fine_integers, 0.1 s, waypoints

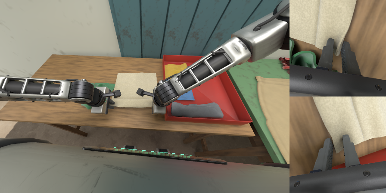R 342 -25 820, 27 11 -96, 96 2 28, 20. L 322 198 820, 28 -10 -95, -96 -4 -28, 16. Base. Head 5 58. Camera 109 6 1270, 53 5 -85, 9 -100 0
34208,-2519,82045,20794,21548,4145,1952,32229,19768,82031,-21435,20773,-4097,1561,0,0,0,882,10109

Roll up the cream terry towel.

33981,-2563,82010,20792,21541,4160,952,31831,19733,81932,-21419,20791,-4120,1161,26,-19,-1,794,10106
